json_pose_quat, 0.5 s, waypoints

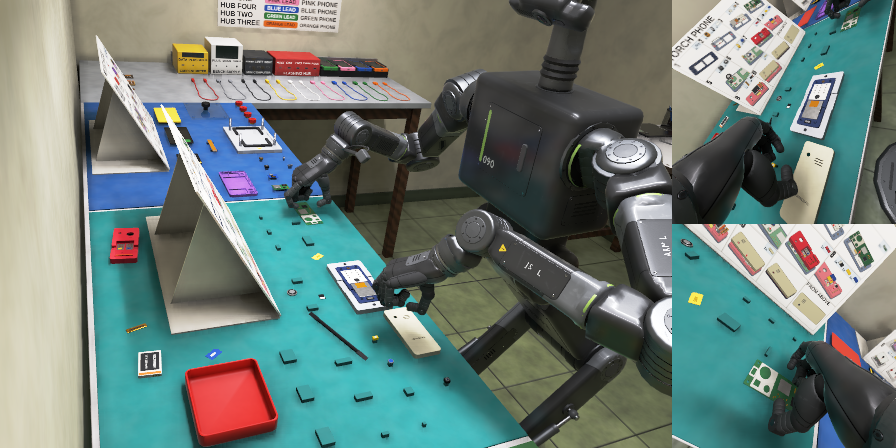R 340 -337 15, 0 0 -100, 100 3 0, 30, tips 16 16 107, 16 78 108, 6 44 74, -10 40 66, -22 39 59. L 337 121 47, 1 -1 -100, -76 65 -2, 10, tips 18 -28 106, 18 -64 108, 6 -43 74, -10 -40 66, -21 -39 59. Base. Camera 815 792 634, -39 -79 -47, -92 38 12
{"right": {"position": [0.340, -0.337, 0.015], "rotation": [0.002, -0.698, -0.716, 0.000], "gripper": 0.030, "thumb": [0.016, 0.016, 0.107], "index": [0.016, 0.078, 0.108], "middle": [0.006, 0.044, 0.074], "ring": [-0.010, 0.040, 0.066], "little": [-0.022, 0.039, 0.059]}, "left": {"position": [0.337, 0.121, 0.047], "rotation": [0.005, -0.419, 0.908, -0.007], "gripper": 0.010, "thumb": [0.018, -0.028, 0.106], "index": [0.018, -0.064, 0.108], "middle": [0.006, -0.043, 0.074], "ring": [-0.010, -0.040, 0.066], "little": [-0.021, -0.039, 0.059]}, "base": [0.000, 0.000, 0.000]}

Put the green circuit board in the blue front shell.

{"right": {"position": [0.340, -0.334, 0.008], "middle": [0.006, 0.044, 0.075], "little": [-0.021, 0.039, 0.060]}, "left": {"position": [0.326, 0.212, 0.043], "rotation": [0.001, -0.169, 0.986, -0.001], "gripper": 0.008, "thumb": [0.017, -0.031, 0.107], "index": [0.018, -0.063, 0.107], "middle": [0.006, -0.044, 0.074]}}
